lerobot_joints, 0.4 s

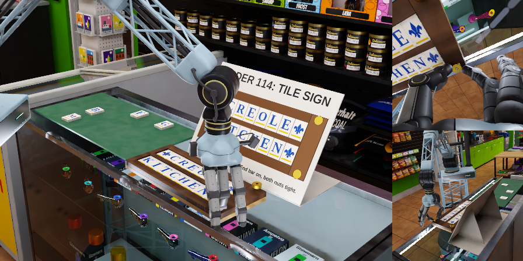R joints 17 42 5 89 -6 49 60, 781 -179 55, 0 -2 -100, 34 -94 2, 22, tips 0 -24 176, 30 96 176, 0 21 177, -30 95 176. Torso joints 581. Camera 817 -1238 678, -7 92 -39, 100 8 1
{"j1.pos": 16.7, "j2.pos": 42.2, "j3.pos": 4.7, "j4.pos": 89.3, "j5.pos": -5.7, "j6.pos": 48.5, "j7.pos": 60.5, "grip.pos": 14, "thumb_x.pos": 0.0, "thumb_y.pos": -24.3, "thumb_z.pos": 176.4, "index_x.pos": 30.3, "index_y.pos": 95.9, "index_z.pos": 176.2, "middle_x.pos": 0.0, "middle_y.pos": 20.6, "middle_z.pos": 177.4, "ring_x.pos": -30.3, "ring_y.pos": 95.0, "ring_z.pos": 176.1, "t1.pos": 580.6}

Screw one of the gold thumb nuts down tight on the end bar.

{"j1.pos": 24.5, "j2.pos": 42.9, "j3.pos": 15.8, "j4.pos": 89.5, "j5.pos": -14.5, "j6.pos": 49.0, "j7.pos": 20.6, "grip.pos": 19, "thumb_x.pos": 0.0, "thumb_y.pos": -28.1, "thumb_z.pos": 176.2, "index_x.pos": 30.3, "index_y.pos": 111.9, "index_z.pos": 167.2, "middle_x.pos": 0.0, "middle_y.pos": 24.2, "middle_z.pos": 177.2, "ring_x.pos": -30.3, "ring_y.pos": 111.0, "ring_z.pos": 167.1, "t1.pos": 580.6}
